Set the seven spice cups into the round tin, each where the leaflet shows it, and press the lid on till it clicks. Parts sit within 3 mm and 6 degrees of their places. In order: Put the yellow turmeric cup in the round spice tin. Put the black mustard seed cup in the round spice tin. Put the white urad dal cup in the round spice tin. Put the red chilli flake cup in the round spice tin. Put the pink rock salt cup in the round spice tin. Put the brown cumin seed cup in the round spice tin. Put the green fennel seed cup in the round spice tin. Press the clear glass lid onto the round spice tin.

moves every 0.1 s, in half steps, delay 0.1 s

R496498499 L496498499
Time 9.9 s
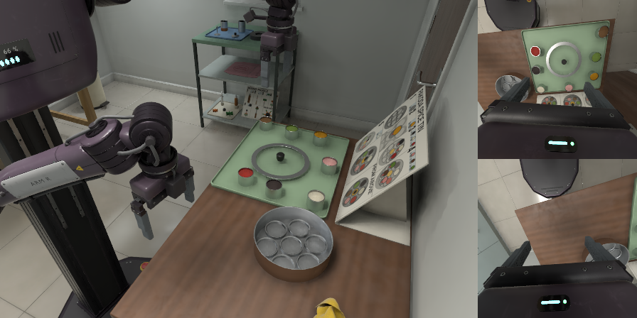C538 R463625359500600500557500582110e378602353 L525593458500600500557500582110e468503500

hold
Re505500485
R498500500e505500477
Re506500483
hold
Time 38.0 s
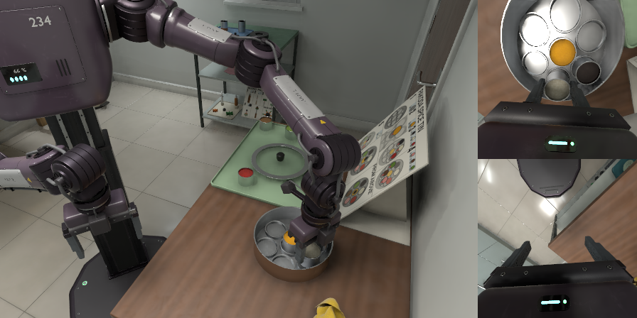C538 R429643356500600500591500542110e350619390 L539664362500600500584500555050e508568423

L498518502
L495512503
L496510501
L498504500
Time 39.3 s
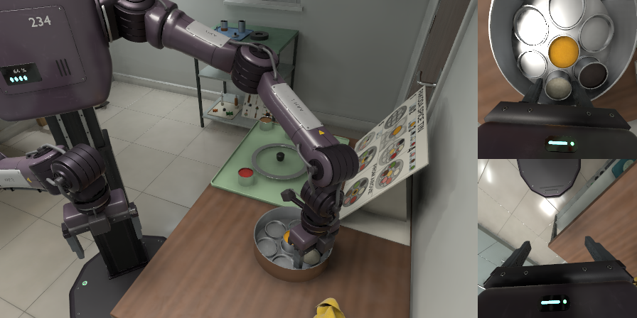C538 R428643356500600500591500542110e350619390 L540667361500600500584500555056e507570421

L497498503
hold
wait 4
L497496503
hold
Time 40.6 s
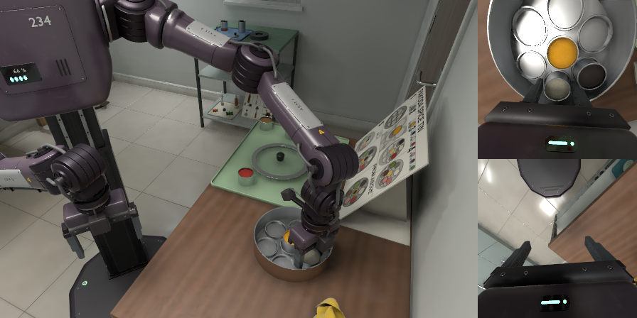C538 R429643356500600500591500542110e350619390 L540666362500600500584500555057e507569422

L495442505
L490428516500504500510
L476434544500512500500
L462454574500520500500
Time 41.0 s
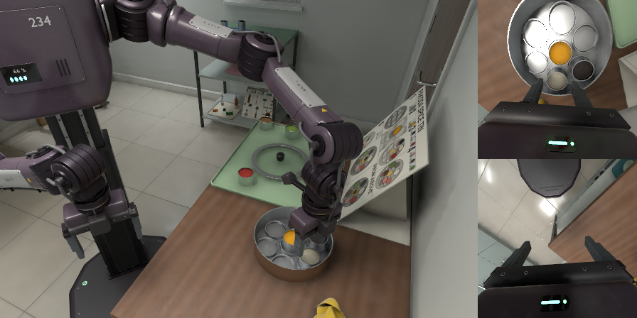C538 R429643356500600500591500542110e350619390 L539654364500600500585500553057e510565427

L454474590500528500500
L452488592500534502500
L454498590502538502500
L454500590502538500500
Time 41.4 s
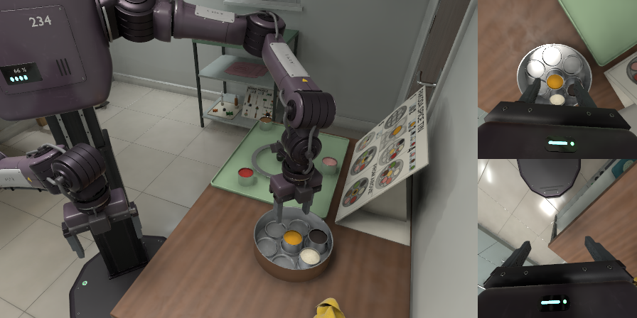C538 R428643356500600500591500542110e350619390 L528649386500600500596500529067e513558454

L454498592500536500500
L453496594500536502500
L454496592500536502500
L456498591500536500500
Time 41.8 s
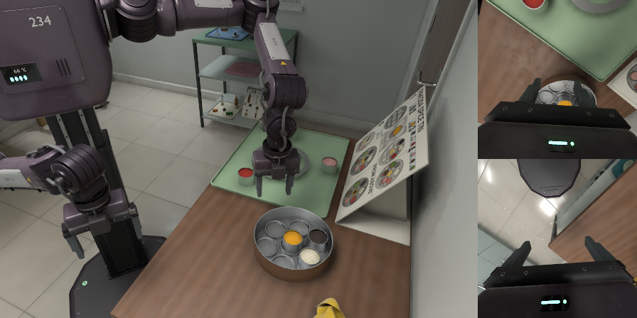C538 R428643356500600500591500542110e350619390 L520649403500600500600500505067e511550468

L455500588500536500500e472456564
L453498588500536502500e464456562
L453498586500532502500e462454555
L457502587502528500500e464450543
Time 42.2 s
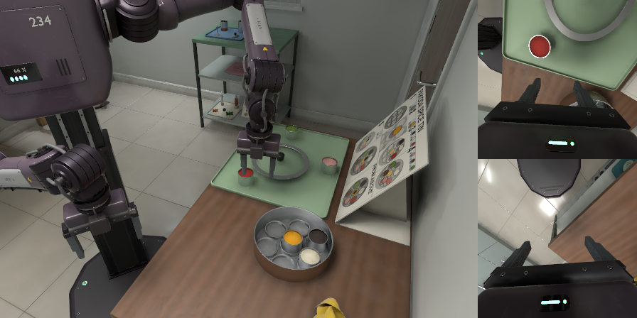C538 R428643356500600500591500542110e351620390 L509649426500600500597500475067e502537486

L464506572500518500500
L470508555500508500500
L480512535500504500500
L490514520
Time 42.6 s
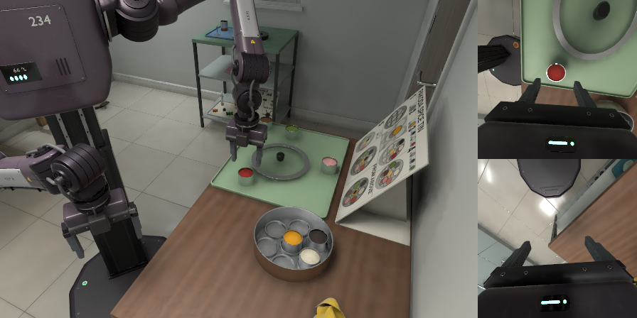C538 R428643356500600500591500542110e351619390 L503651438500600500594500466067e496529491

L496510509
hold
hold
hold
hold
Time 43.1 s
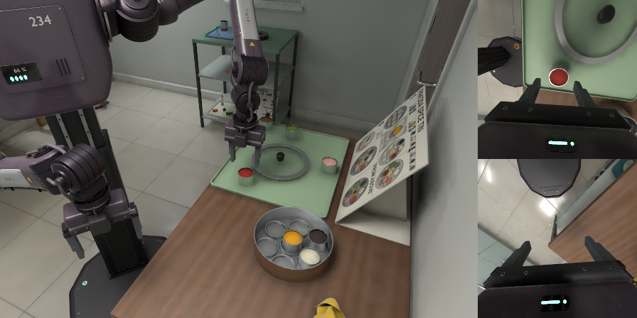C538 R428643356500600500591500542110e351619390 L503653439500600500594500466067e496529491

hold
L498500498
hold
hold
hold
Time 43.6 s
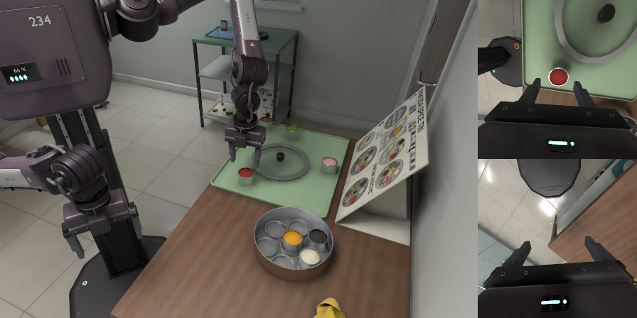C538 R429643356500600500591500542110e351619390 L503653439500600500594500466067e497530490

L498508502
L498522502
L500534502
L502542500
